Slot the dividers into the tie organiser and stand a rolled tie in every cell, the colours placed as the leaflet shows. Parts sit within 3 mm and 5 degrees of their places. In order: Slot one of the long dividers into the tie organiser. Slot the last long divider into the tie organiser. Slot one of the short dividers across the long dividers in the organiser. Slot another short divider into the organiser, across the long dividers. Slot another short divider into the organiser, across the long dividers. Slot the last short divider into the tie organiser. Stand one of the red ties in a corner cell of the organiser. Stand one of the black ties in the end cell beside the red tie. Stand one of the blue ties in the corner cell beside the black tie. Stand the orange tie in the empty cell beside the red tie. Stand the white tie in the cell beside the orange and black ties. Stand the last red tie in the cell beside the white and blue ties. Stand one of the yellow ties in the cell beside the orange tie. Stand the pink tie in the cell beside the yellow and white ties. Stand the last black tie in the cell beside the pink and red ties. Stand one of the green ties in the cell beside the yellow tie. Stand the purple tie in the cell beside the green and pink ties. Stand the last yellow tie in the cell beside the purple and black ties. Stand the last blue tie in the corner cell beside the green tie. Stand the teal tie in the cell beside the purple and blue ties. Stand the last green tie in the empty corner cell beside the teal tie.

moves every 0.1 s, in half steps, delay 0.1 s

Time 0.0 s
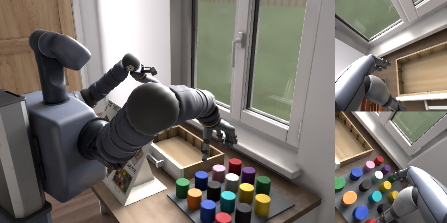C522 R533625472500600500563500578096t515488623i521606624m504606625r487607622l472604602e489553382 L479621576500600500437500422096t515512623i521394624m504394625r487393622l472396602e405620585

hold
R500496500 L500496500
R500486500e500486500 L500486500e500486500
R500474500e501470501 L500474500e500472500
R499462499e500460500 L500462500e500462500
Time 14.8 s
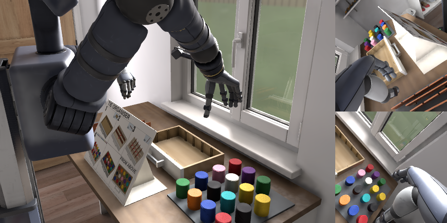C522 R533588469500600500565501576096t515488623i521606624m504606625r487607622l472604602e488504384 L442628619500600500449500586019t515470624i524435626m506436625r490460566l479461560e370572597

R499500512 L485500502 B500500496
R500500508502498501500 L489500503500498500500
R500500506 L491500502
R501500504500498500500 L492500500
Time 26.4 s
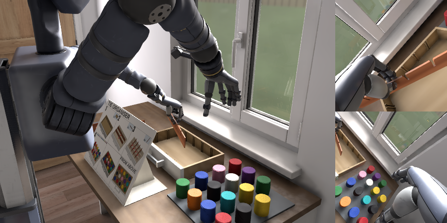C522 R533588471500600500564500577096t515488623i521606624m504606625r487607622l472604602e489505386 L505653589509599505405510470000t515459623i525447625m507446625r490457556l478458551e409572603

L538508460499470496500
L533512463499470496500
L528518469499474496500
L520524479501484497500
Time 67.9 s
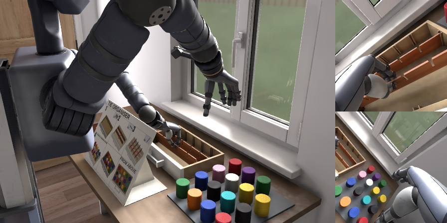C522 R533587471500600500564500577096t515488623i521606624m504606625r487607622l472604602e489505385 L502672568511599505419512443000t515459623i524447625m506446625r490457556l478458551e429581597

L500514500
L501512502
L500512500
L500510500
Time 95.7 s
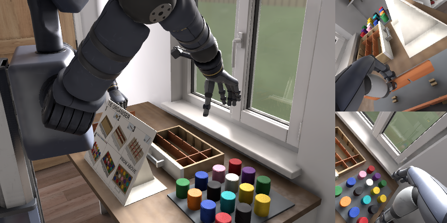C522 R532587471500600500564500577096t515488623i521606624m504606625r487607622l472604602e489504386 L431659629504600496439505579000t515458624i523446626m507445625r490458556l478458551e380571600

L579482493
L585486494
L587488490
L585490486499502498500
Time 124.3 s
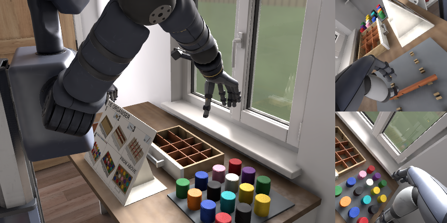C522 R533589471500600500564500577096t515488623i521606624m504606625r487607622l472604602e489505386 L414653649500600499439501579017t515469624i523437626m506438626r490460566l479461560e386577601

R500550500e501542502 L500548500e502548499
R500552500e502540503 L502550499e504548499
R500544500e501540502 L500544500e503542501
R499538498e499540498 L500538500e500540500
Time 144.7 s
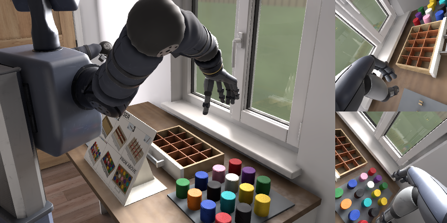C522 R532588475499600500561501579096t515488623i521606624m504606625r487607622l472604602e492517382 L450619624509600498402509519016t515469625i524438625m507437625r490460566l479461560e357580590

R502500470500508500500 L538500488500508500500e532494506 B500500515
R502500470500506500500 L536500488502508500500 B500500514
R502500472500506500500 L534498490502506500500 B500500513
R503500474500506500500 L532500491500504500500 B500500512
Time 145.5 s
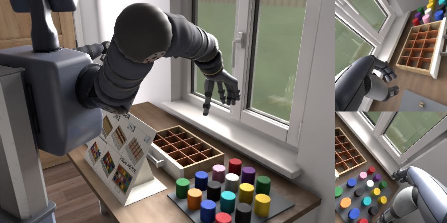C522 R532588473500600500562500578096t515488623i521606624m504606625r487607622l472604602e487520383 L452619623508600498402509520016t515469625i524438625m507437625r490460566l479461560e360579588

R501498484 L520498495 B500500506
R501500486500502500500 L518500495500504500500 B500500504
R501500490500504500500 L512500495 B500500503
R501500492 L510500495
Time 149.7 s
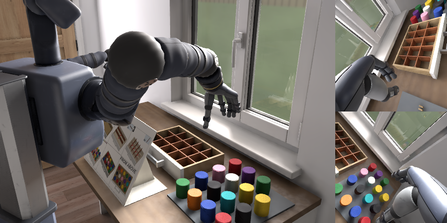C522 R533597471500600500564500577096t515488623i521606624m504606625r487607622l472604602e483530381 L455628622509600498403509522016t515469625i524438625m507437625r490460566l479461560e364589587

Ri496500500m500453483r500460494l502476507
Ri495500500m502445459r502440468l506444494
Rm503463455r503451451l507440465
Ri498500500m502486469r503477455l504464454
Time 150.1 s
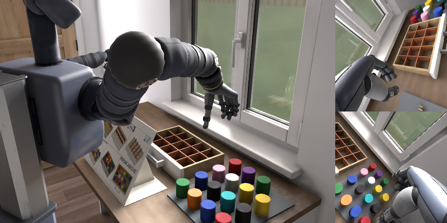C522 R533597471500600500564500577079t515488623i517606624m504557606r487562612l474574609e483530381 L455628622509600498403509522016t515469625i524438625m507437625r490460566l479461560e364589587

Rl501493468
Rm500499496r500500492l500501487
Rr500501497l501501495
hold
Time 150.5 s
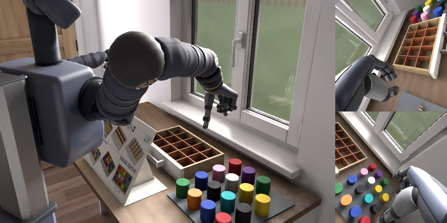C522 R533597471500600500564500577072t515488623i515605624m506543575r490540568l478539563e483530381 L455628622509600498403509522016t515469625i524438625m507437625r490460566l479461560e364589587

R505500503502500501500
R515502506505498503500
R525506512509498505500
R534510517512498507500e543532497
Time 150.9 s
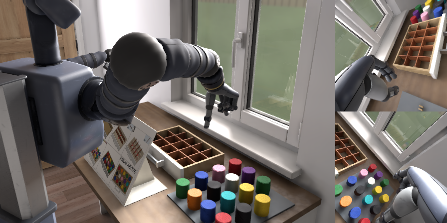C522 R534597471499600501563500578072t515488623i515606624m506543574r490540566l479539560e485532381 L455628622509600498403509522016t515469625i524438625m507437625r490460566l479461560e364589587

R542514519512498507500e552544497
R549520523514496508500e559548501
R554530530515496511500e567554508
R557540537515496511500e574558516
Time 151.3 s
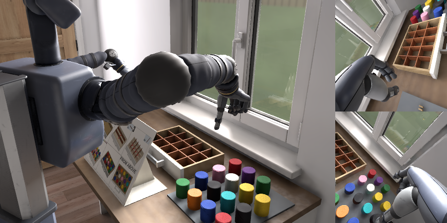C522 R543600476493599511561496579072t515488623i515606624m506543574r490540566l479539560e496540381 L455628622509600498403509522016t515469625i524438625m507437625r490460566l479461560e364589587

R559550542515494511500e574564523
R558560548512492511500e575566533
R554570555509492509500e577570543
R548580561507492508500e575568551
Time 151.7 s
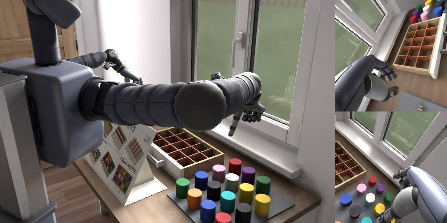C522 R555611486482596521558493581072t515488623i515606624m506543574r490540566l479539560e513555386 L455628622509600498403509522016t515469625i524438625m507437625r490460566l479461560e364589587

R541586566504490509500e572566563
R532590573502488505500e566562571
R523590577501488503500
R515588575497488501500
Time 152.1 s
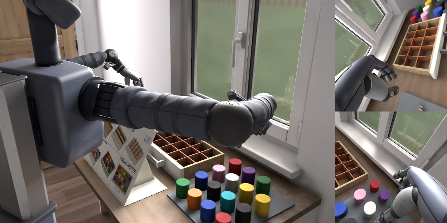C522 R564630501474594522551494586072t515488623i515606624m506543574r490540566l479539560e529570400 L455628622509600498403509522016t515469625i524438625m507437625r490460566l479461560e364589587

R507584573496486500500e542546581 Le498500499
R502576570495486497500e535536581 L498500499
R500564566494486494500e528530577
R496560557494488494500e522528572
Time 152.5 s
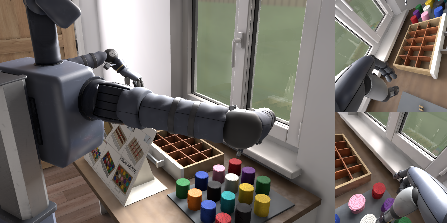C522 R567648517471594517542497591072t515488623i515606624m506543574r490540566l479539560e539580418 L455628622509600498403509522016t515469625i524438625m507437625r490460566l479461560e364589587

R496546553497488494500e514520561
R494538543497490494500e510514552
R494530531496492495500
R497518521497496496500
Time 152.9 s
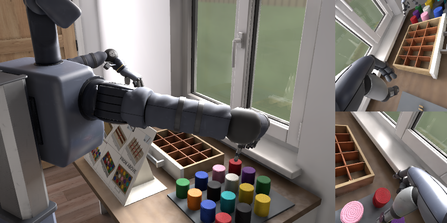C522 R566660528473596510533499594072t515488623i515606624m506543574r490540566l479539560e543585432 L455628622509600498403509522016t515469625i524438625m507437625r490460566l479461560e364589587

R499510511499498497500
R498504503
hold
R500498500
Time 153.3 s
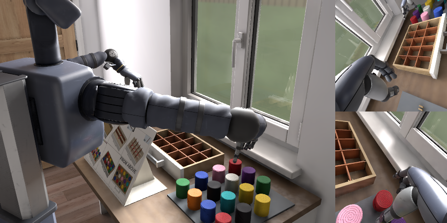C522 R565662532475596508531500595072t515488623i515606624m506543574r490540566l479539560e543587436 L455628622509600498403509522016t515469625i524438625m507437625r490460566l479461560e364589587

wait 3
R501506498t500508502i500492502
R501514498t500512502i500489502
R501520498t500512501i500488501
R503526499t500510500i500489500
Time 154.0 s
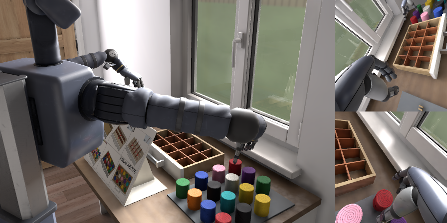C522 R565664531475597508531500595061t515495625i515598626m506543574r490540566l479539560e543587437 L455628622509600498403509522016t515469625i524438625m507437625r490460566l479461560e364589587

R500530500t500509499i500491499
R499528502t500504500i500495500l500500499
R502522501t501519499i501481499m500500497r500500498l500500498
R502514501t500504500i500495500m500501500r499500500l500500499
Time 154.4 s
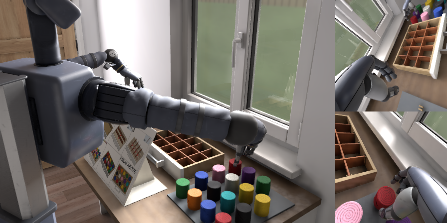C522 R566670531475596508531500595043t515506624i515586625m506543574r490540566l479539560e543590438 L455628622509600498403509522016t515469625i524438625m507437625r490460566l479461560e364589587

R500508500t499498500i499504500m500500501
Rt499493500i499510500r500500501l500500501
Rt500496500i500506500
Rt500499500i500501500
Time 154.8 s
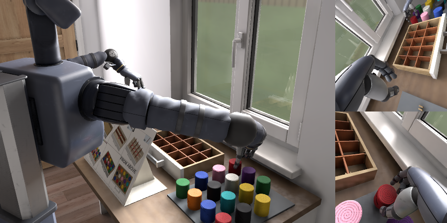C522 R566672532475596508531500595040t515509625i515584626m506543574r490540566l479539559e543591439 L455628622509600498403509522016t515469625i524438625m507437625r490460566l479461560e364589587

hold
R498500499
R498502499501500498500
R500502500503500499500
R500502500503500499500
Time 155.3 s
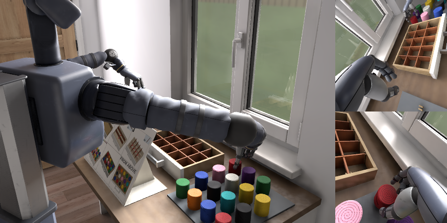C522 R566672532476597509531499595041t515508625i515585626m506543575r490540566l479539560e543591439 L455628622509600498403509522016t515469625i524438625m507437625r490460566l479461560e364589587

hold
hold
hold
Rt500504500i500495500
hold
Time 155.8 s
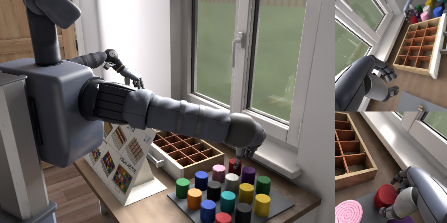C522 R566672532476597510531498595041t515508625i515585626m506543575r490540566l479539560e542592439 L455628622509600498403509522016t515469625i524438625m507437625r490460566l479461560e364589587

Ri500496500
Rt500503500i500495500
Rt500503500i500495500
Rt500503500i500495500
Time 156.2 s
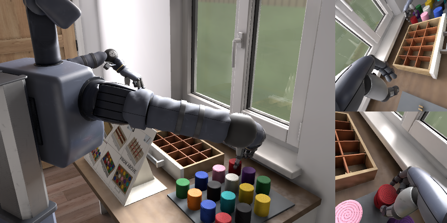C522 R566672532476597510531498595033t515513625i515578626m506543575r490540566l479539560e542592439 L455628622509600498403509522016t515469625i524438625m507437625r490460566l479461560e364589587

Rt500504500i500495500
Rt500501500i500498500
Rt501506499i501494499m500500498r500500499l500500499
Rt501510499i501489498m500500497r500500497l501500497
Rt501511499i501489498m500500497
Rt501513498i501488498m500500497r500500497l501501497
Rm500500497r500500497
Rm500500497r500500497l500500498
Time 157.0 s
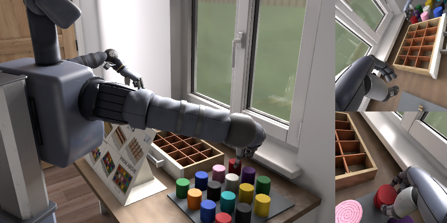C522 R566673532476597510531498595030t515515624i515575625m506543571r490540563l479539556e542592439 L455628622509600498403509522016t515469625i524438625m507437625r490460566l479461560e364589587

Ri501488498m500500497r500500497l500500498
R499490502
R497474501m500500497r500501497l500501498
R498452499
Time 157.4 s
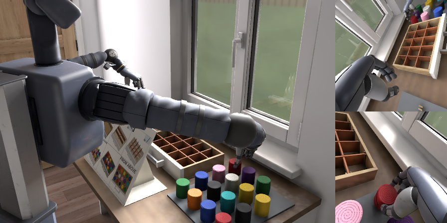C522 R566672532476597510531498595029t515515624i515575625m506543567r490540560l479540554e542591439 L455628622509600498403509522016t515469625i524438625m507437625r490460566l479461560e364589587

R500432500m500500497l500501498e503466483
R493430508m500501498r499501498e504466489
R482438524
R470452541
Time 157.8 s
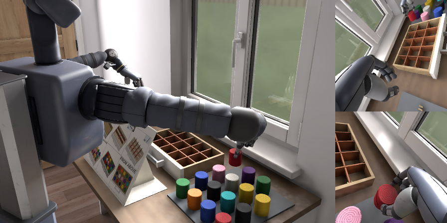C522 R565659532476597510531498595029t515515624i515575625m506544564r490541557l478541552e543585435 L455628622509600498403509522016t515469625i524438625m507437625r490460566l479461560e364589587

R463464555t500512499m500501499r500502499l500501499
R455480560500498500500
R453490563
R451496567500498500500
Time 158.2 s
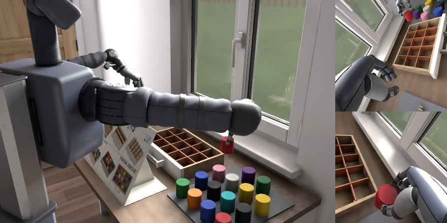C522 R557651543476597510530498595030t515515624i515575625m506545563r490543556l478542551e544583441 L455628622509600498403509522016t515469625i524438625m507437625r490460566l479461560e364589587

R449498566e500498557
R450498564500498500500e498496556
R452498565e496498560
R452498565500498500500e493502562
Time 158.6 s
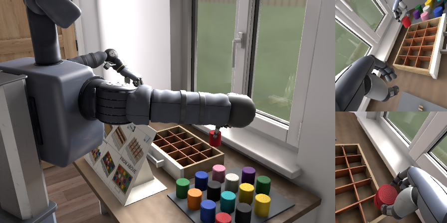C522 R546650558476597509529498596030t514515624i515575625m506545563r490543556l478542551e544583453 L455628622509600498403509522016t515469625i524438625m507437625r490460566l479461560e364589587

R455498564502496501500e490502559
R453500563
R451500562501498498500
R450498564
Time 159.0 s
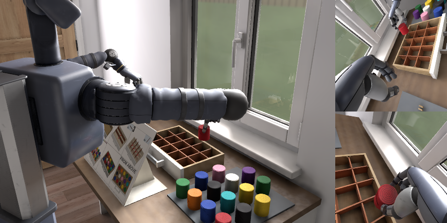C522 R536651572475596509527498596030t514515624i515575625m506545563r490543556l478542551e542584467 L455629622509600498403509522016t515469625i524438625m507437625r490460566l479461560e364589587

R451500567500498500500
R450502568500498500500
R450500568e468502569
R450498564501498498500e466500566
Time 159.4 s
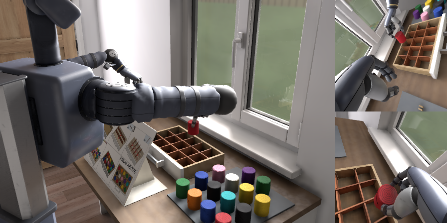C522 R525651587475597508525498597030t514515624i515575625m506545563r490543556l478542551e537585482 L455628622509600498403509522016t515469625i524438625m507437625r490460566l479461560e364589587

R451498562e462502564
R453504563500498500500e458508563
R456514562e451516562
R463518555e453518552
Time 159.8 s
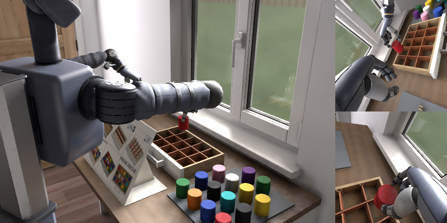C522 R514651601475597508524498597030t514515624i515575625m506545563r490543556l478542551e528586496 L455629622509600498403509522016t515469625i524438625m507437625r490460566l479461560e364589587

R473520540e461516538
R484518521
hold
R500502500
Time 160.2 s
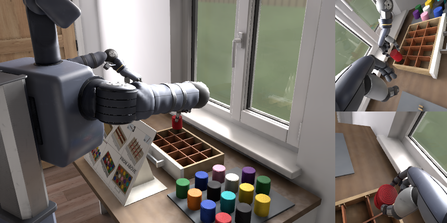C522 R508655611475597507523499597030t514515624i515575625m506545563r490543556l478542551e520590505 L455629623509600498403509522016t515469625i524438625m507437625r490460566l479461560e364589587

hold
hold
R500506500
R500514500
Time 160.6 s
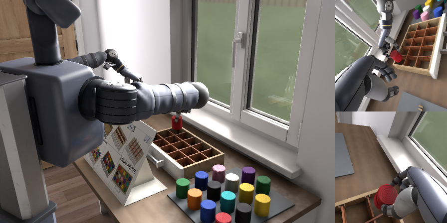C522 R508656611475597508523498597030t514515624i515575625m506545563r490543556l478542551e519590505 L455628622509600498403509522016t515469625i524438625m507437625r490460566l479461560e364589587

R500522500
R502526501
R500530500
R498530499
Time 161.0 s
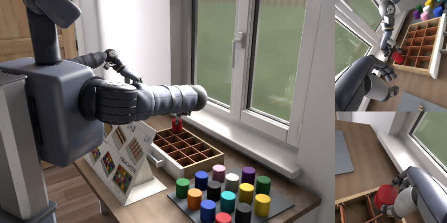C522 R508660611475597508523498597030t514515624i515575625m506545563r490543556l478542551e518593506 L455628622509600498403509522016t515469625i524438625m507437625r490460566l479461560e364589587

R500528500
R500530500
R502530501
R502530501
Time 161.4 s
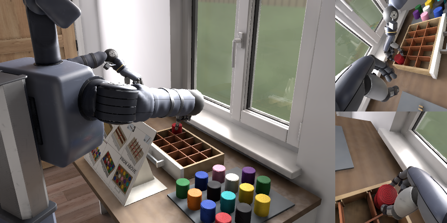C522 R508667611475597508523498597030t514515624i515575625m506545563r490543556l478542551e515597507 L455628622509600498403509522016t515469625i524438625m507437625r490460566l479461560e364589587

R500524500
R500516500
R500508500
hold
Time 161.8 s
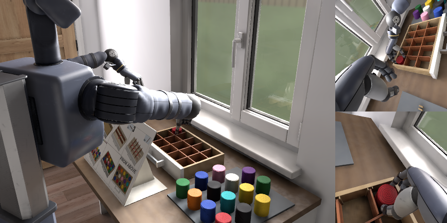C522 R508672611475597508523498597030t514515624i515574625m506545563r490543556l478542551e513601508 L455628622509600498403509522016t515469625i524438625m507437625r490460566l479461560e364589587

hold
Rt500509499i501491499
Rt500503500i500497500
Rt500499500i500501500
Rt500498500i500502500
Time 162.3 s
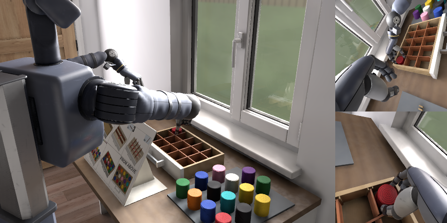C522 R508672611475597508523498597031t515514625i515575625m506545563r490543556l478542551e513601508 L455628622509600498403509522016t515469625i524438625m507437625r490460566l479461560e364589587

Rt500497500i500504500
Rt500496500i500505500
Rt499496500
Rt499495500i500505500
Rt498495500i499506500
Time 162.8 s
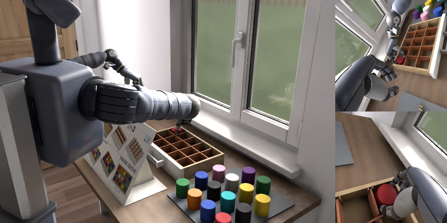C522 R508672611475597508523498597033t516512625i515576625m506545563r490543556l478542551e513601508 L455628622509600498403509522016t515469625i524438625m507437625r490460566l479461560e364589587

R503502499t498494500i499506500
Ri499507500
Rt498493499
Rt497493499i498508499
Rt497492499
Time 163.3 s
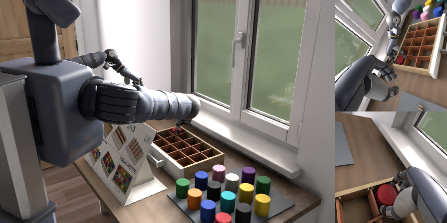C522 R508672611475597508523498597035t516512624i515577625m506545563r490543556l478542551e513601508 L455628622509600498403509522016t515469625i524438625m507437625r490460566l479461560e364589587

Ri498509500
hold
Rt497492500i499510501
Rt496491500
hold
R505500498i498510499
R504492500t496491499
R504478500t496491499i498510499
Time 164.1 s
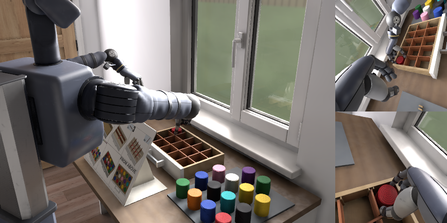C522 R507672611475597507523498597037t515510625i515579625m506545563r490543556l478542551e513601508 L455628622509600498403509522016t515469625i524438625m507437625r490460566l479461560e364589587

R504460500e518470496
R503450495t499498500e526462490
R507444467t502507501i501497501m500499505r500499502l500499501e554456464
R515446433t503509501i502494501m500499506r500498506l501498505e576452435
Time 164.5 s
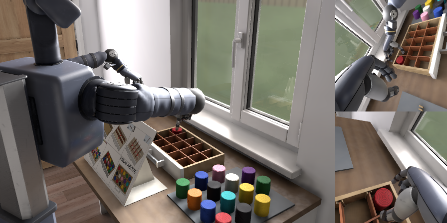C522 R508663610476597508524498597049t512503624i513588625m506545563r490543556l478542551e516596506 L455629622509600498403509522016t515469625i524438625m507437625r490460566l479461560e364589587

R523466410i502494500m500500506r500498504l501497505e576460417
R524486399m500500506r500499506l501498505e566474411
R524500396499498502500t501502500m500499505r500499505l500500503e556486408
R524500399m500499504r500499505l500500503e547488407
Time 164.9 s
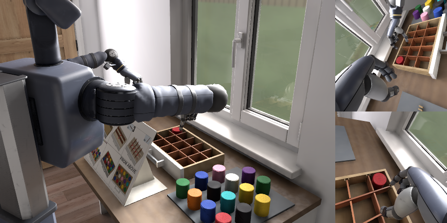C522 R513657590476597508524497597037t514511625i515582625m506544571r490541562l479539556e532587490 L455628622509600498403509522016t515469625i524438625m507437625r490460566l479461560e364589587

R524502399r500500502e539490405
R525502397r500500501e532490406
R525502397l500500501e526490404
R526500400e520488403
